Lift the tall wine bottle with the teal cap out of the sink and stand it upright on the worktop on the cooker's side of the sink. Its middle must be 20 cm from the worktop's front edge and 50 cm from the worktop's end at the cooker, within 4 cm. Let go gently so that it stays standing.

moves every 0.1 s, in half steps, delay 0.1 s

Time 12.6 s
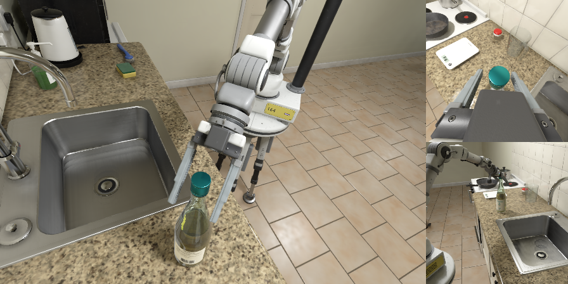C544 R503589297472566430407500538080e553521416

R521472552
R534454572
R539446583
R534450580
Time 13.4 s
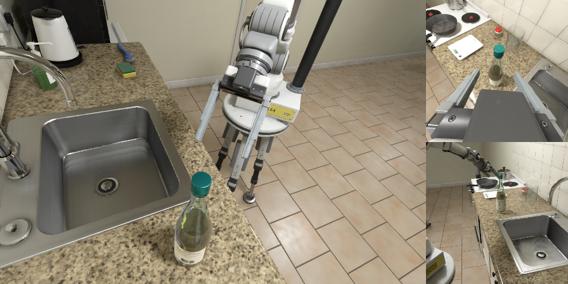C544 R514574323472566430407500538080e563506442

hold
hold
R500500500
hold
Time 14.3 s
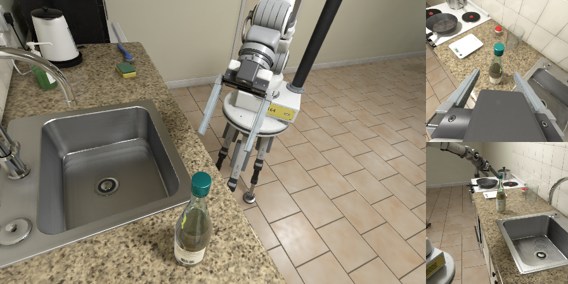C544 R514574323472566431407500538080e563505443

done
